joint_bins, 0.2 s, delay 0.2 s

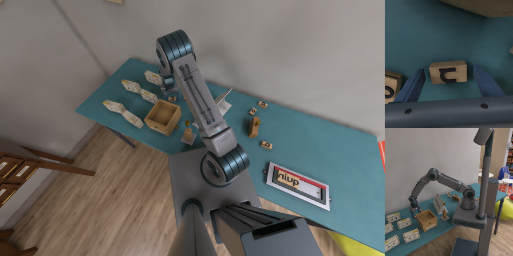R joints -20 53 -7 90 9 37 23, 609 152 24, 0 0 -100, 26 97 0, 76. Torso joints 615. Base. Head -12 63. Camera -14 137 746, 44 -9 -89, -21 -98 0

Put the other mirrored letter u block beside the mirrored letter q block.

128 128 128 128 128 128 128 101 128 128 128 128 128 128
